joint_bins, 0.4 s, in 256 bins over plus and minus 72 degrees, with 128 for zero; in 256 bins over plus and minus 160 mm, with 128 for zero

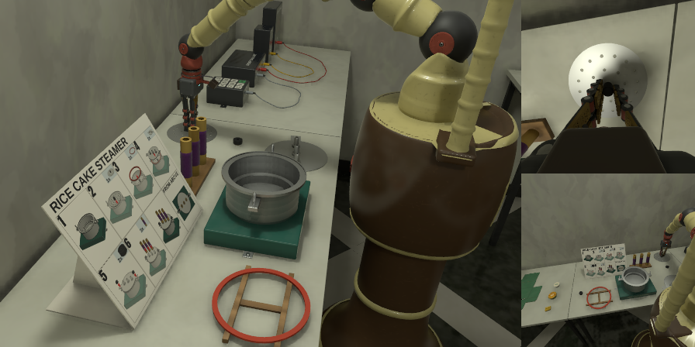R joints 14 67 14 51 0 47 -15, 779 -186 32, 0 0 -100, 1 -100 0, 20. Torso joints 330. Base. Camera 141 1211 760, 22 -83 -51, -95 -30 6

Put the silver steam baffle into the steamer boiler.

128 121 129 133 128 129 128 0 128 128 128 128
